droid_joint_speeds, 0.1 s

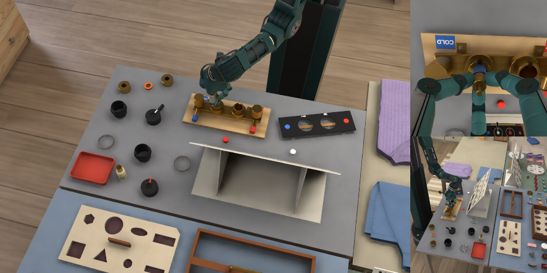R joints 17 9 90 -42 -100 -98, 375 -169 97, -8 0 -100, 30 95 -3, 11, tips 0 -15 152, 15 8 152, -9 5 152. Torso joints 839. Base. Camera 1197 227 1321, -46 -25 -85, -43 90 -3

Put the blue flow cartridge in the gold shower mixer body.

[0.00, 0.00, -0.02, 0.00, 0.01, 0.01, 1.00, 0.000, -0.052, 0.029, 0.070, 0.025, 0.040, -0.040, 0.020, 0.025, 0.000, 0.000, 0.000, 0.00]
